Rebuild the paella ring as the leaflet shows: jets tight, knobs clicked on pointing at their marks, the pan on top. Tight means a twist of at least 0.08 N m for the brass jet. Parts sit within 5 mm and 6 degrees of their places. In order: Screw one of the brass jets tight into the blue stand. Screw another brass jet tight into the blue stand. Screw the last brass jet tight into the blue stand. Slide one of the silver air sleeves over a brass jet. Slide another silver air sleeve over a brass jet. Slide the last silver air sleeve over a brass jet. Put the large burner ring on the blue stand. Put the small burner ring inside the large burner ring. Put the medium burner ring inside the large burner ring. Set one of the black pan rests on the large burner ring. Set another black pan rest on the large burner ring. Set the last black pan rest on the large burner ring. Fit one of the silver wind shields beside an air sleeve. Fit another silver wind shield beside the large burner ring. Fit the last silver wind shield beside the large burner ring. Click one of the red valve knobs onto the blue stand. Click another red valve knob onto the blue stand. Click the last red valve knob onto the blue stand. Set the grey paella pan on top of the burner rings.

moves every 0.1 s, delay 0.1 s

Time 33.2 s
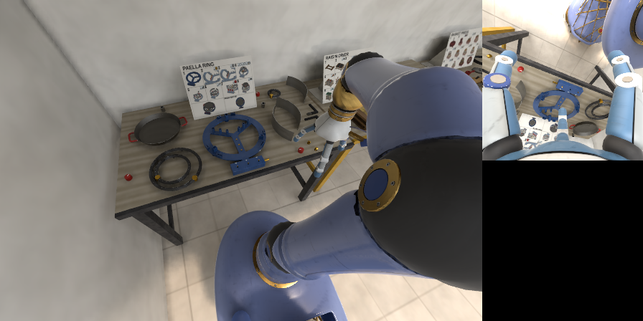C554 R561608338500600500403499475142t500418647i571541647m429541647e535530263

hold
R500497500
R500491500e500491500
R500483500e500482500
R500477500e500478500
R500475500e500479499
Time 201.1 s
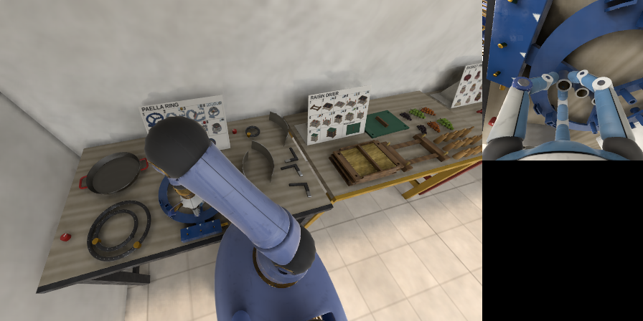C554 R450688324500600501469499595018t500484646i515509646m485509646e475553296

R500504500
R500502500
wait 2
Rt500506497i491495496m509497496
Rt500501500i499500500m501500500
Rt500499500i501500500m499500500
Rt500498500i501501500m499501500
Rt500498500i501501500m499501500
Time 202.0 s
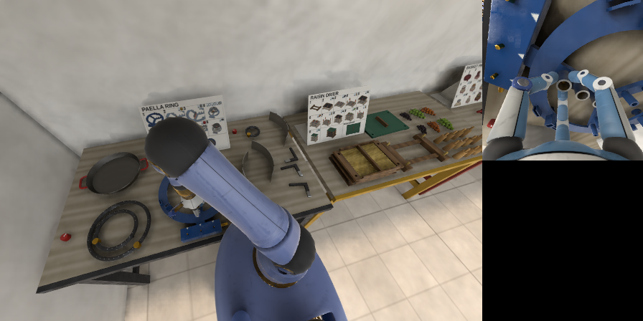C554 R450689324500600501469499595021t500483647i516510647m483510646e475554297

Rt500497500i502501500m498501500
Rt500494500i505503500m495503500
Rt500494500i504502500
Rm497501500
hold
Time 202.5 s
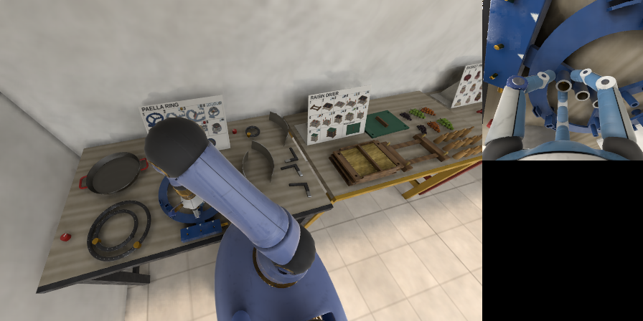C554 R450690324500600501469499595031t500477646i520512647m479512646e475554297

hold
hold
R499494500500499500500
R495488498500498500500
R485482491502496501500
R473479483505492502500t500497500i503501500m498502500
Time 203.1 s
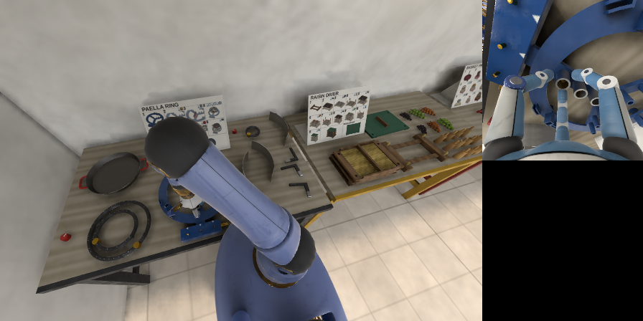C554 R449687323500600501468499595034t500475646i521513647m478512646e476553295

R460482474506488503500t500493500i506503500m494504500
R450486469507485504500
R446489467508484504500
R445491466508484505500
R446496467507484506500
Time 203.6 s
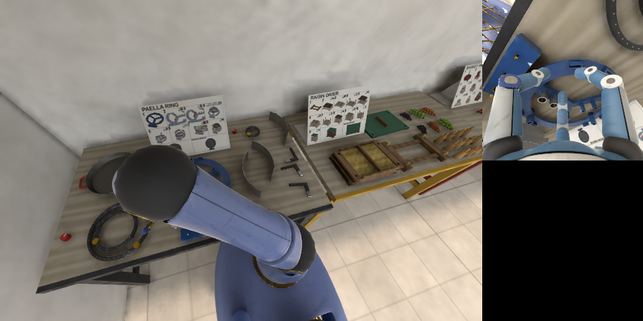C554 R427678309492599512447486584046t500469647i527516647m473516647e473551277

R448502468507484507500
R454510472506485507500
R461516475505486507500
R470519480504488506500
R477520484504490505500
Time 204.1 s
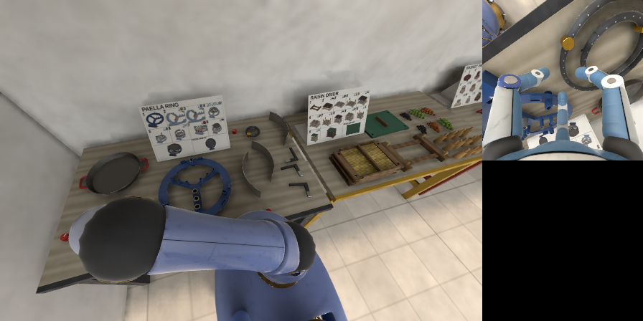C554 R400681293477595519428470563048t500468646i527516647m472516647e465560264

R485515490502494504500
R492510494501497503500
R498505498
hold
hold
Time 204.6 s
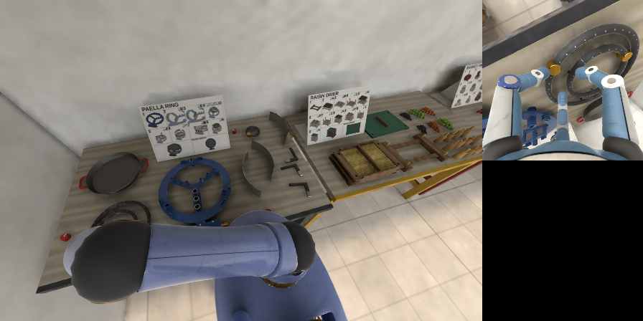C554 R392688287470593520424464553048t500468646i527516647m472516647e460566260

hold
R500502500
R500505500
R500510500500499500500
R501513500
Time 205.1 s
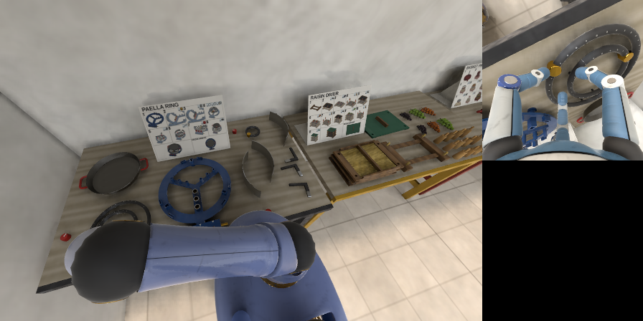C554 R392689287470593520424464554048t500468646i527516647m472516647e460567260

R501514500
R501513499
R501509499
R501506500
hold
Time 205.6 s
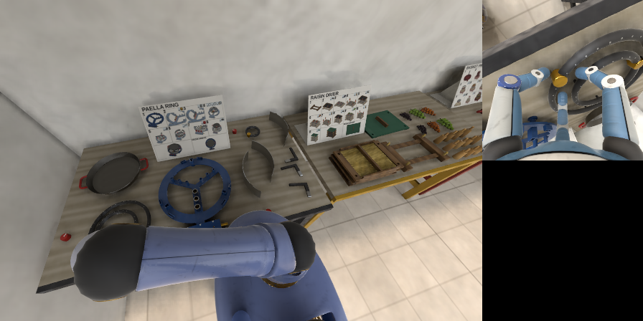C554 R393696287470593520423464553048t500468646i527516647m472516647e457571260

hold
Rt500502501i497498500m502499500
Rt500504501i495497500m504498500
Rt500504500
Rt500505500i495497500m504497500
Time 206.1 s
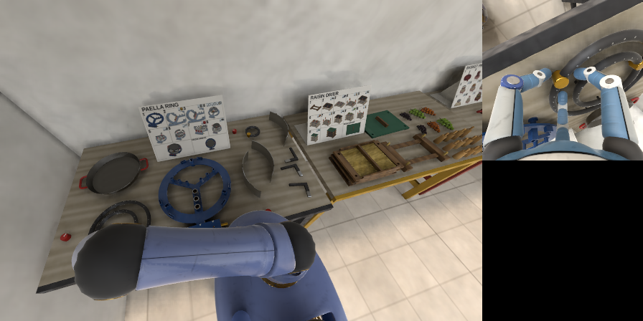C554 R393696287470593520423464553041t500472647i524514647m474515647e457572260

Rt500505500i495497500m504497500
Rt500501500i495497500m504497500
R499500500t500499500i495497500m504498500
Ri495496499m505497500
Ri494496499m505497500
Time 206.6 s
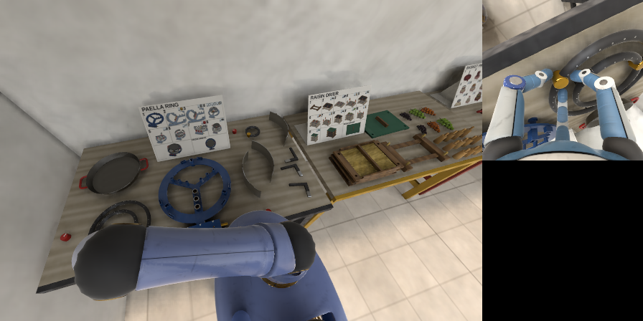C554 R392696287470593520423464553031t500473647i518511647m479512647e456572260

Rm505497500
Ri495496500m505497500
Ri495496500m505496500
Ri495496499m505496499
Ri494495499m506495499
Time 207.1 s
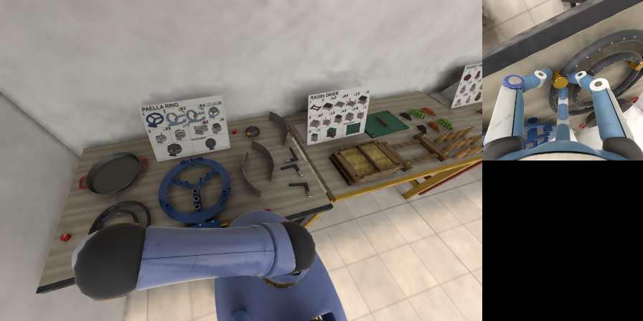C554 R392696287469593520423464553024t500473647i513509648m485510648e456572260

Ri498497499m506495499
R501501500500500499500m506495499
Rm506495499
Rm504495498
Rt500511496i485490491m513490491
Rt500521491i474483482m523484482
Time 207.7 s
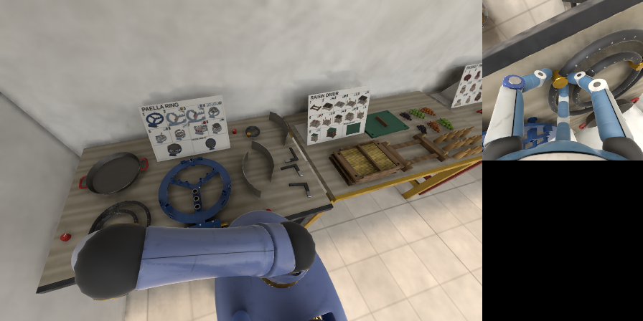C554 R392696287470593520423464553021t500472647i512509648m490508649e456572260

Rt500528486i468480473m530480473
R500499500
R500496500i472479475
R499491500i473478475m527480475
R500486500
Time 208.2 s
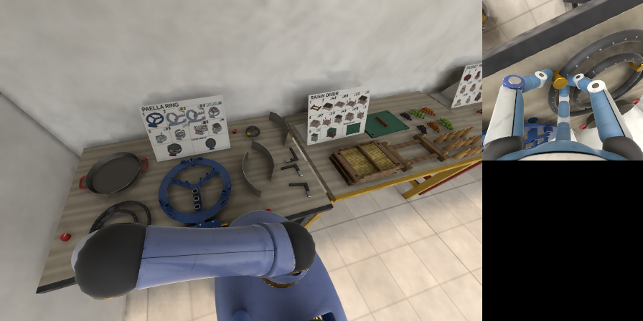C554 R393696287471594520423465553016t500474646i508509647m493508647e457572261

R503479502501501501500
R507474505501503502500
R515471510501506502500
R524471515502509502500i473476475m527478475
R531473520502511502500
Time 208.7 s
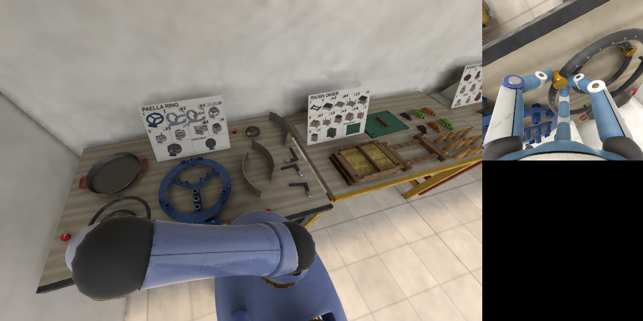C554 R396685290471593521426464556016t500474646i508509647m493508647e463563261

R536475523502513502500
R538479525502515502500
R539482526503515502500
R539486526503514501500
R540490526503515501500i474475474
